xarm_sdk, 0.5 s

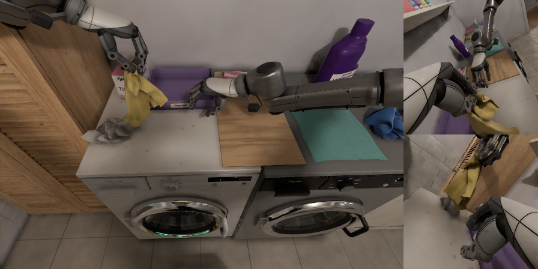R 623 3 116, 10 41 -90, 28 86 43, 41, tips 14 22 134, 25 79 136, 6 79 135, -11 80 132. L 591 176 284, 4 -9 -100, -36 93 -10, 0, tips 19 -51 131, 25 -64 136, 6 -60 134, -11 -57 131. Base. Head 0 49. Camera 134 0 551, 66 0 -76, 0 -100 0
right.set_servo_cartesian([623.4, 2.8, 116.0, 154.8, -1.6, 162.7])
right.set_gripper_position(336)
right.move_thumb(13.9, 22.2, 134.2)
right.move_index(24.7, 79.3, 135.5)
right.move_middle(6.4, 79.3, 135.3)
right.move_ring(-11.3, 80.3, 131.5)
left.set_servo_cartesian([591.4, 176.3, 284.4, -174.3, 0.0, -159.0])
left.set_gripper_position(0)
left.move_thumb(19.0, -51.2, 130.6)
left.move_index(25.2, -63.9, 135.6)
left.move_middle(6.1, -60.3, 134.3)
left.move_ring(-11.2, -57.3, 131.5)
base.move(0.0, 0.0, 0.0)
head.move(0.0, 48.8)

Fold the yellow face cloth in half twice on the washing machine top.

right.set_servo_cartesian([622.8, 9.5, 140.7, 160.4, -14.7, 150.6])
right.set_gripper_position(379)
right.move_thumb(13.7, 19.2, 134.2)
right.move_index(24.8, 82.5, 135.5)
right.move_middle(6.4, 82.6, 135.3)
right.move_ring(-11.3, 82.3, 131.5)
left.set_servo_cartesian([591.1, 176.7, 284.5, -174.3, 0.0, -159.0])
left.move_thumb(20.0, -67.2, 122.6)
left.move_index(22.3, -46.7, 128.6)
left.move_middle(5.8, -55.2, 132.1)
left.move_ring(-11.2, -57.2, 131.5)
base.move(0.1, -0.1, 0.0)
